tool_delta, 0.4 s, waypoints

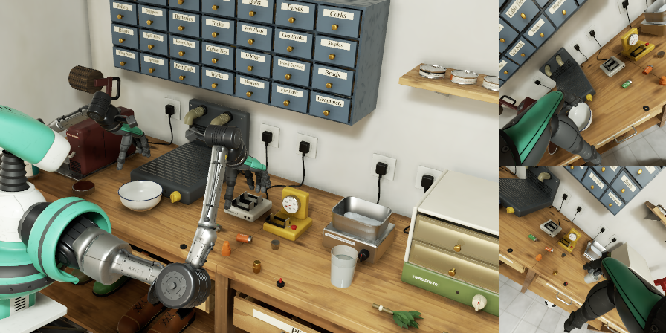R 3 688 1272, 0 100 0, 54 0 84, 96, tips 15 -12 123, 21 106 124, 4 106 125, -13 107 122, -28 104 102. L -321 749 1588, 0 100 0, -54 0 -84, 96, tips 15 12 123, 21 -106 124, 4 -106 125, -13 -107 122, -28 -104 102. Camera 1018, 2 43 90, 100 -3 0

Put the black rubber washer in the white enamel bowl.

R500500500 L500500500500500500489i496500500m500544485r500542494l502524507
